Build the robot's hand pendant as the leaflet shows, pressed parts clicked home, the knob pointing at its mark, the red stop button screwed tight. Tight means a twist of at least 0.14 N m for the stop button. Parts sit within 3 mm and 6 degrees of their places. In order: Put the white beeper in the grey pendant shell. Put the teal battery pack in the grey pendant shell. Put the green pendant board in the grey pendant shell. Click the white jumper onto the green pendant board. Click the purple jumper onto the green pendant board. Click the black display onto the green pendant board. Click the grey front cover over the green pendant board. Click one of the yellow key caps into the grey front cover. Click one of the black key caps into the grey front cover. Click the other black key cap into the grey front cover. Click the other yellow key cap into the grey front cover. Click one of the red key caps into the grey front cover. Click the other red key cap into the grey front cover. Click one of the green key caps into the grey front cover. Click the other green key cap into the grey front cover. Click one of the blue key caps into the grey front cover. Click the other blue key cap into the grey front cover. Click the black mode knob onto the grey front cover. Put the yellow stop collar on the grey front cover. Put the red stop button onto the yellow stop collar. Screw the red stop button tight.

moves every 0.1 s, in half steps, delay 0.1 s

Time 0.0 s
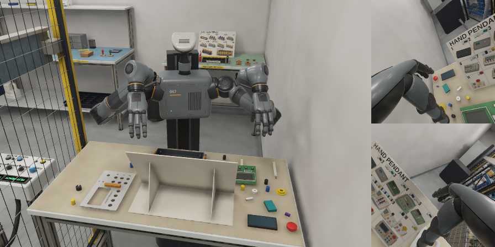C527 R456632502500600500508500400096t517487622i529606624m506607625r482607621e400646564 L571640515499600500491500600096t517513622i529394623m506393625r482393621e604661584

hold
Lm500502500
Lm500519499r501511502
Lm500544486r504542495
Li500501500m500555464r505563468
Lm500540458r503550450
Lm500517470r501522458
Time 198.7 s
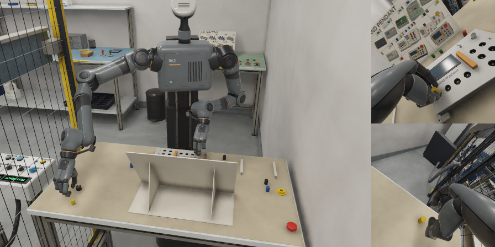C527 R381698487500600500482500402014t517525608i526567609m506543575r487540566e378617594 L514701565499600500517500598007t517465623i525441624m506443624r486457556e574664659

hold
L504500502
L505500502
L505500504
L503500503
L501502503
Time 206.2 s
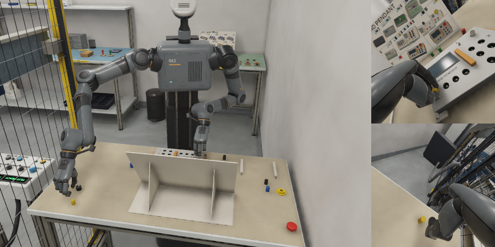C527 R381698487500600500482500402014t517525608i526567609m506543575r487540566e378617594 L514703565499600500517501598006t516465623i524442625m506443625r487460561e575664660

L500508500t504475490i499515494m500512494
L502510501t504473488i499516493m500513493r500499498
L502512501r500499498
hold
Lt504473489r500499499
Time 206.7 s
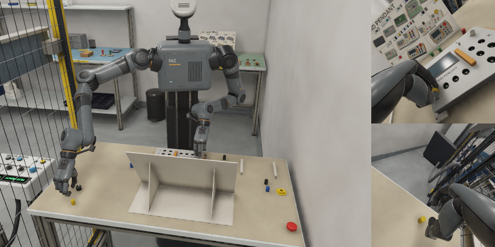C527 R381698487500600500482500402014t517525608i526567609m506543575r487540566e378617594 L514704565499600499517501598005t516465623i524443625m506444624r487459558e575663660

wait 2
L502506501
L503502499
L503500499
L502498501
hold
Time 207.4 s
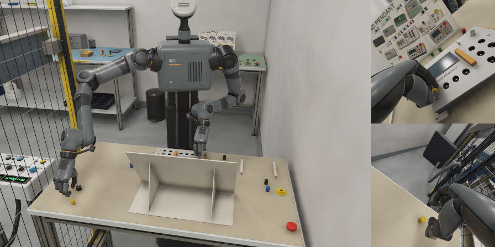C527 R381698487501600500482500402014t517525608i526567609m506543575r487540566e378617594 L514704565499600500517500598006t516465623i524443625m506444624r487458557e575664660

L500498500
hold
hold
L500498500
hold
L500496500
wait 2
Lt502486495i499508497m500507497
Lt500499500i500500501m500501500
Lt500501500i500499500m500499500
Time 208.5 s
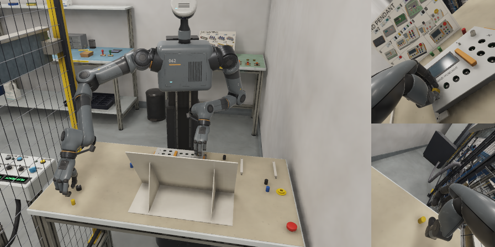C527 R381698487500600500482500402014t517525608i526567609m506543575r487540566e378617594 L514703565499600500517500598006t516465623i524442625m506443624r487458557e575664660

Lt500501500i500499500m500498500
Lt500501499i500498499m500498499
Lt500502499i500497499m500497499
Lt500508500i501492500m500491500r500501504
Lt501509500i501491500m500490500r500501505
